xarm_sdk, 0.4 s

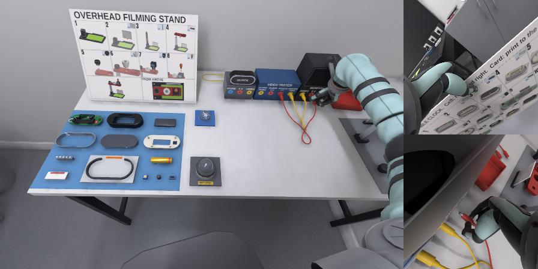R 531 -592 830, 32 40 -86, -22 -85 -48, 2, tips 15 29 90, 15 49 91, 5 37 56. L -128 631 768, 0 -1 -100, 0 -100 1, 0, tips 12 -38 104, 17 -48 105, 3 -48 105. Base. Head -14 46. Camera 154 -20 1318, 55 -17 -82, -24 -97 4
right.set_servo_cartesian([531.0, -592.1, 830.4, -150.8, -10.6, -20.2])
right.set_gripper_position(20)
right.move_thumb(14.8, 28.5, 90.5)
right.move_index(15.3, 48.8, 91.3)
right.move_middle(5.4, 37.3, 55.6)
left.set_servo_cartesian([-127.5, 630.7, 767.8, 179.3, 0.2, -0.3])
left.set_gripper_position(0)
left.move_thumb(12.3, -38.0, 103.9)
left.move_index(17.0, -47.5, 104.6)
left.move_middle(2.6, -47.8, 105.0)
base.move(0.0, 0.0, 0.0)
head.move(-14.3, 45.7)

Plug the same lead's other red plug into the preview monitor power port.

right.set_servo_cartesian([537.9, -595.9, 833.4, -151.1, -7.1, -18.0])
right.set_gripper_position(5)
right.move_thumb(15.2, 31.9, 89.0)
right.move_index(15.7, 45.6, 90.0)
right.move_middle(5.3, 37.3, 55.3)
left.set_servo_cartesian([-127.3, 630.7, 768.8, 179.4, 0.3, -0.3])
left.move_thumb(17.3, -63.0, 89.8)
left.move_index(16.4, -30.3, 96.0)
left.move_middle(3.7, -38.1, 100.1)
